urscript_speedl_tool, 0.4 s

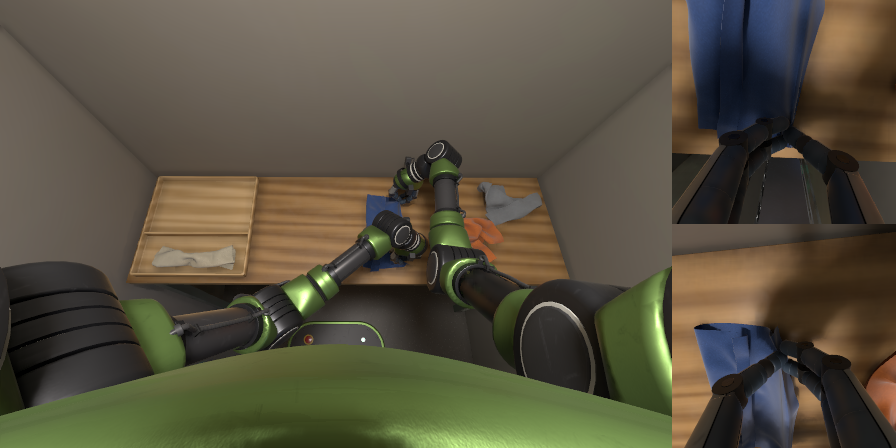R 222 872 485, 0 100 -1, 100 0 0, 0, tips 0 -6 145, 12 4 147, -12 4 147. L 205 870 270, 0 100 -1, 100 0 -5, 0, tips 0 8 145, 12 -3 147, -12 -3 147. Base. Head 0 66. Camera 918, 0 91 41, 100 0 0

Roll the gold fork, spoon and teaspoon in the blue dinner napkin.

speedl(in_tool([0.002, -0.045, -0.045, -0.04, 0.02, 0.05]), a=5) # right
rq_move(255) # right
set_thumb([0.000, 0.000, 0.000]) # right
set_index([0.000, 0.000, 0.000]) # right
set_middle([0.000, 0.000, 0.000]) # right
speedl(in_tool([-0.002, -0.047, -0.047, -0.05, 0.00, 0.04]), a=5) # left
rq_move(255) # left
set_thumb([0.000, 0.000, 0.000]) # left
set_index([0.000, 0.000, 0.000]) # left
set_middle([0.000, 0.000, 0.000]) # left
set_base([0.000, 0.000, 0.000])
set_head([0.00, 0.00])
